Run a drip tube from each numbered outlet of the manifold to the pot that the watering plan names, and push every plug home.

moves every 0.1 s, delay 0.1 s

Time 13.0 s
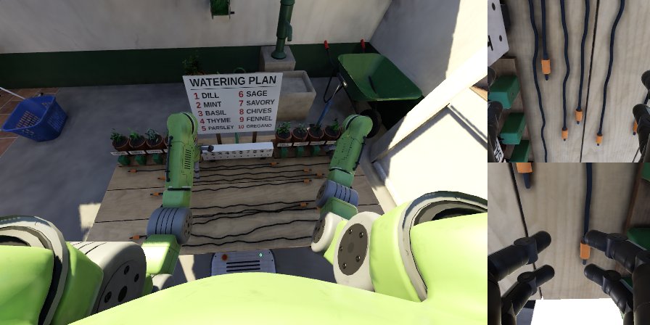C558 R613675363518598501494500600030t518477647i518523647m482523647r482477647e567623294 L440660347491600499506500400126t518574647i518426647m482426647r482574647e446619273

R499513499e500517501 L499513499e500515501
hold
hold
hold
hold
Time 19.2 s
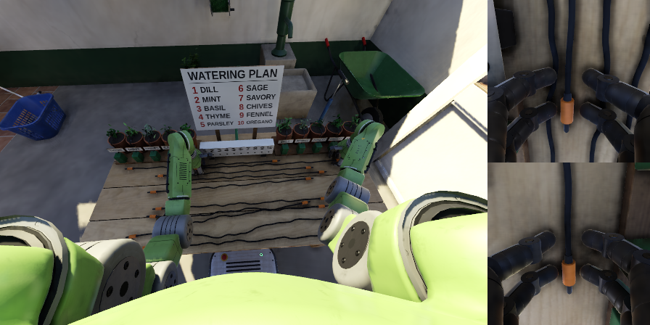C558 R616681369500599513493487599023t518481647i518520647m482519646r482481646e575622296 L439681356503599515507515401022t518519646i518481646m482481646r482519646e443632271

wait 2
Rt500504500i500496500m500497500r500503500 Lt500496500i500503500m500503500r500497500
Rt500505500m500496500r500504500 Lt500495500i500504500m500504500r500496500
Rt500505500i500496500m500496500r500504500 Li500504500m500504500r500496500
Rt500505500i500495500m500495500r500505500 Lt500495500i500504500m500504500r500496500
Rt500505500i500495500m500495500r500505500 Lt500495500i500504500m500504500r500496500
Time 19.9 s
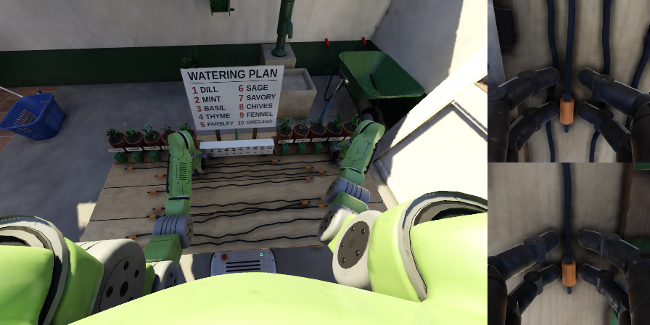C558 R616681369500599513493487599014t518486646i518516646m482516646r482484646e575622296 L439681356503599515507515401015t518515646i518484646m482484646r482515646e443632271

Rt500505500r500505500 Lt500495500i500504500m500504500r500496500
Rt500505500i500495500m500501500r500501500 Lt500495500i500504500m500499500r500496500
Rt500505500i500495500m500501500r500499500 Lt500495500i500504500m500499500r500501500
Rt500505500i500495500 Lt500495500i500505500r500501500
Rt500506500i500494500m500499500 Lt500496500i500505500
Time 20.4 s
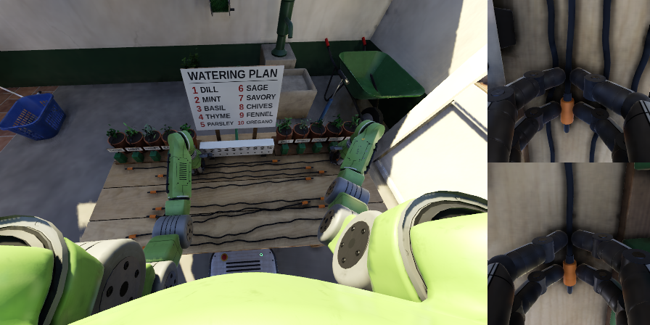C558 R616681369500599513493487599002t518493647i518510647m482514647r482487647e575622296 L439681356503599515507515401001t518507647i518490646m482485647r482512647e443632271

Rt500507499i500493499 Lt500495500i500505500
Ri500492499 Lt500494500i500506500
Rt500513494i500483492m500486494r500514494 Lt500494499i500507499
Rt500526484i500464477m500467481r500533481 Li500509499
Rt500537473i500451459m500454466r500546466 Lt500486493i500518491m500514494r500486494
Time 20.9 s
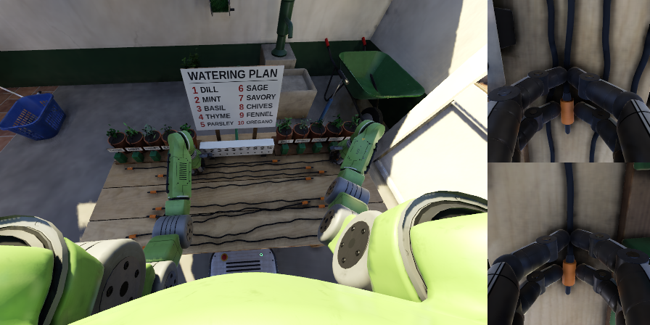C558 R616681369500599513493487599000t518494648i518509648m482512646r482488646e575622296 L439681356503599515507515401000t518505649i518491649m482485647r482513647e443632271

Rt500538470i500450455m500454463r500546463 Lt500473484i500536476m500533482r500467482
Rt500536473i500453460m500457467r500543467 Lt500463472i500548457m500546466r500455466
Rt500535475i500454463m500459470r500540470 Lt500463470i500549455m500546464r500455464
Rt500535474i500454462m500459469r500541469
Rt500536473i500453460m500458468r500542468 Lt500466474i500546461m500543469r500459469
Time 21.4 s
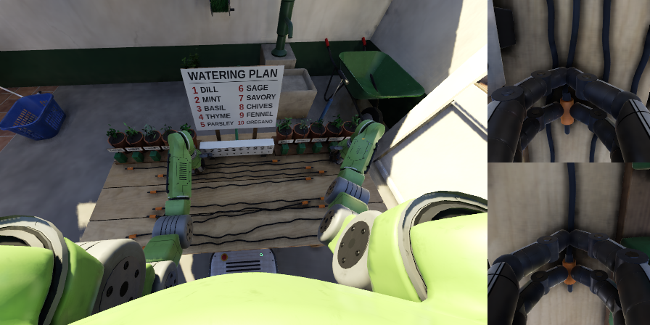C558 R617680369500599513493487599000t518495648i518508648m482509645r482491645e575622296 L439681356503599515507515401000t518501647i518494648m482488645r482509645e443632271

Rt500537472i500452458m500457466r500543466 Lt500471480i500542467m500539475r500463475
Rt500537471m500456465 Lt500475484i500538473m500534480r500468480
Ri500451457r500543465 Lt500478487i500533478m500529484r500473484
Lt500483490i500527483m500523488r500478488
Lt500487493i500521488m500518492r500484492
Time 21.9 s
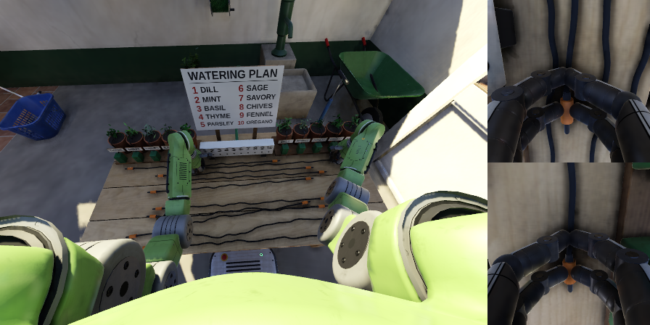C558 R617680369500599513493487599000t518495648i518508648m482509645r482491645e575622296 L439681357503599515507515401000t518500646i518494648m482488646r482509645e443632271

Lt500491496i500515493m500511496r500491496
Lt500493498i500511495m500508498r500494498
Lt500493497m500508497
hold
hold
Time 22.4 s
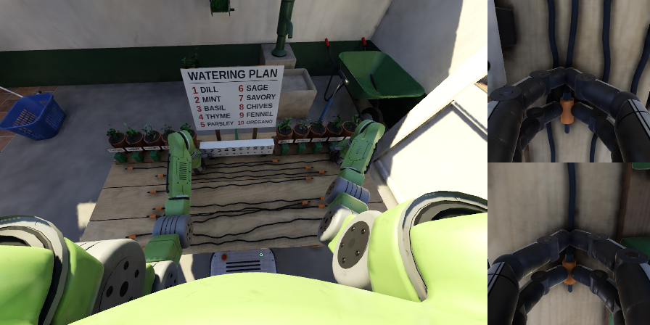C558 R617680369500599513493487599000t518495648i518508648m482509645r482491645e575622296 L439681357503599515507515401000t518501647i518493648m482487647r482510646e443632271

hold
R499501498499500501500t500537472i500452459m500457466r500543466 L500502499498500500500t500494497
R499502498498500501500t500526482i500464474m500467479r500532479 L500502498497500500500t500500498i500506496m500505498r500497498
R499502497496500501500t500504494i500489492m500490495r500510495 L500502498496500500500t500509500i500497498m500500499r500502500
R499503496495500501500t500490498i500507498m500506501r500494501 L501503497495500501500t500515500i500491499m500497500r500506501
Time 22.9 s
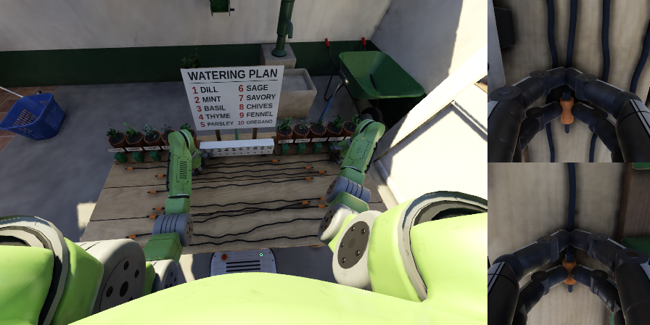C558 R617680369500599512493488599000t518495648i518508648m482509645r482491645e575621297 L439681356503599513507513401000t518502646i518493647m482487646r482511646e443631272

R499504496495500501500t500489499i500509499m500508501r500491501 L501503497495500501500t500515501r500506501
R499504496495500501500t500489501i500511501m500508502r500490503 L501502496495500501500t500512501m500497501r500505501
R499504496495500501500t500495501i500506501r500494502 L501502496494500500500t500504500r500506501
R499501497495500501500m500501501 L501502496494500500500i500498500m500499500
R499502497496500501500i500499500m500499500 L500502497496500500500r500505501
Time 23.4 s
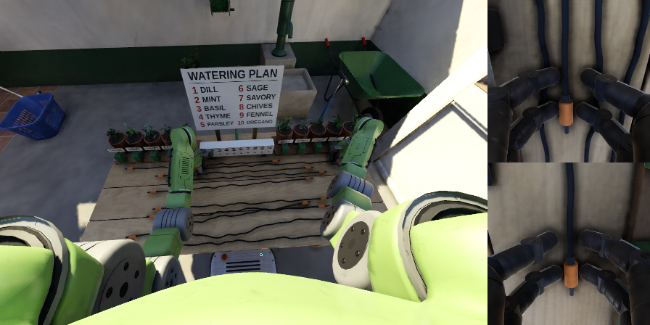C558 R617681368498600503493497600018t518483646i518517646m482518647r482485646e577617301 L439681355502600503507503400018t518518647i518484647m482483647r482516646e443629277

R499502497497500500500i500499500r500496501 L500503497497500501500t500499500i500499500m500501500r500504501
Rt500501500m500498500
Rm500497500
hold
Rr500498501 Lm500502500r500501501
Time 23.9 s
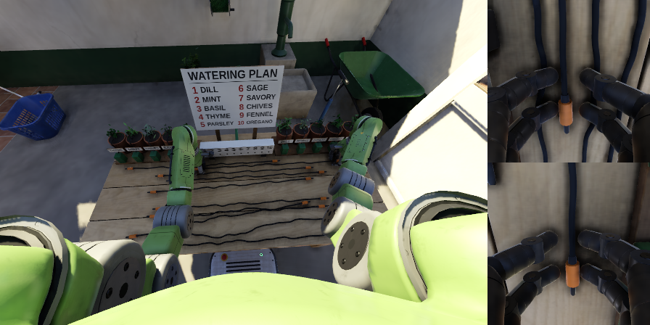C558 R617681368499600501493499600017t518483647i518516646m482518647r482483646e577616302 L439681355501600501507501400018t518517647i518482646m482483647r482519647e443628278

Li500501500r500500501
Rm500497499
hold
Lm500501499r500500501
Rm500499500
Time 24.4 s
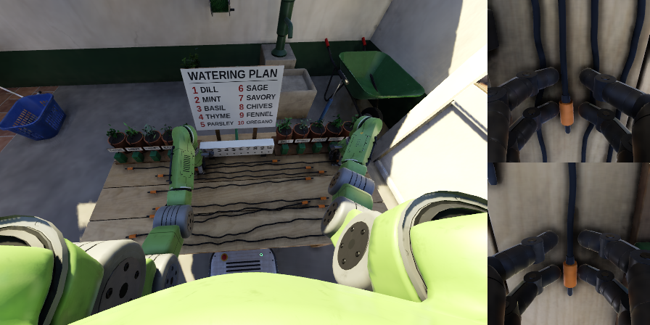C558 R617681367499600500493500600017t518484647i518516646m482515646r482484646e577616302 L439681355500600501507501400017t518517647i518483646m482484647r482518647e443628278

R498502498m500501500
Lr500500501
Rm500502501 Lm500499501
Rt500503500i500498500m500499501r500500501 Lt500497500i500502500m500501500r500497500
Rt500505500i500496500m500496501r500503501 Lt500495500i500505500m500504500r500495500
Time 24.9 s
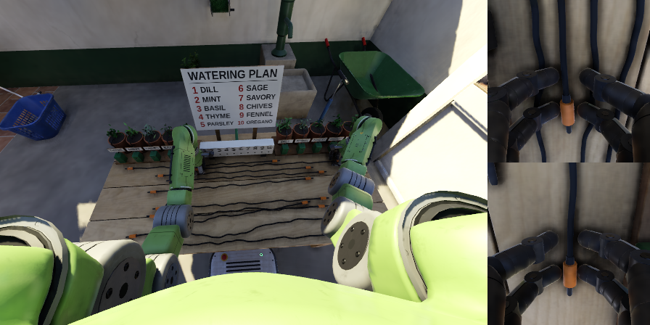C558 R617681367499600500493500600016t518484647i518516646m482515646r482485646e577616302 L439682355500600500507500400016t518516647i518484646m482484646r482517647e443628278

Ri500496500r500504500
Rt500507497i500490496m500489496r500511496 Lt500496498i500506498m500506498r500493498
Rt500519490i500472485m500471484r500529484 Lt500486493i500521490m500521490r500477490
Rt500526484i500463475m500460473r500539474 Lt500477488i500532481m500533481r500465481
Rt500520489i500471482m500466480r500533480 Lt500477487i500533479m500536478r500462477
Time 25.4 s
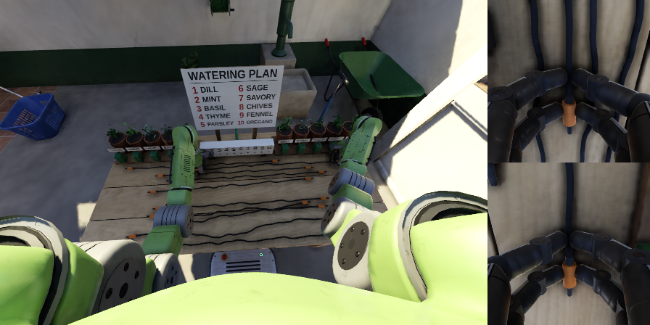C558 R617682367499600500493499600000t519492644i518508644m482512645r482489645e577616302 L439682354500600500507500400002t518509645i518491645m482489645r482513645e443628278

Rt500517491i500475485m500470483r500530484 Lm500535478
R499501498i500475486 Lt500479488i500531481m500533480r500465480
Rm500470484r500529484 Lt500480489i500529483m500531482r500467482
Lt500481490i500527484m500529483r500469483
Ri500476486m500471484 Lt500482491i500527485m500528485r500470484
Rt500516492i500477487m500471485r500528486 Lt500483491i500526486
Rt500515492m500472485r500527486 Li500525486m500527485r500471485
Ri500478488m500473486 Lt500484492i500524487m500526487r500473487
Rt500514493i500479488m500474487r500526487 Lt500485493i500522488m500524488r500474488
Ri500480489r500525488 Lt500486493r500475488
Rt500513493m500475488r500524488 Li500521489m500523489r500476489
Lt500487494i500519490m500521490r500477490
R499500498t500512494i500481490m500476489r500523489 L500500499500501499500t500488494i500518491m500520490r500479490
R498492497500499500500 L500491497500503499500t500489495i500517492m500519491r500479491
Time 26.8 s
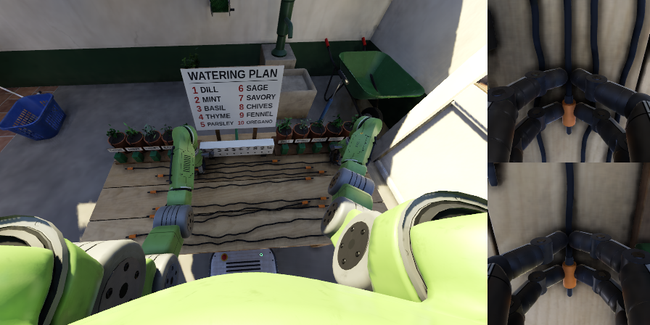C558 R617682367499600500493500600000t519492645i518508644m482512646r482489645e577617302 L439682354501600500507500400002t518509645i518491645m482489646r482512646e443628278

R496481494500497500500i500482490 L501481495500505500500r500480491
R492469491500494499500i500482491m500477489r500522490 L503473492501509501500t500490495i500516492m500518492
R488465487500491498500t500511495i500483491m500478489r500521490 L505470488501512501500r500481491
R482465483501488497500i500484492m500479490 L507472485501514501500i500515493m500517492r500481492
R477468480501485497500t500510496i500485493m500480491r500520491 L508475483500515502500t500491496m500517493r500482493
